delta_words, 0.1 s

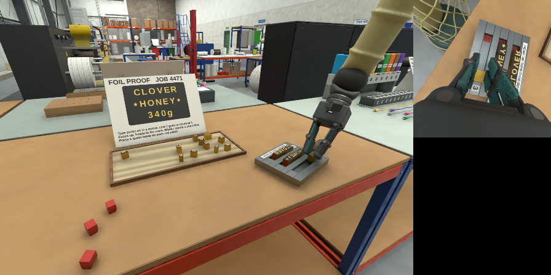R 325 291 520, -43 84 -34, -63 -1 78, 21. Base. Camera 1210, 0 43 90, 100 0 0

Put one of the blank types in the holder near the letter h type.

R right 1 down 2 away 1 tipaway 0 close 5 B500500500
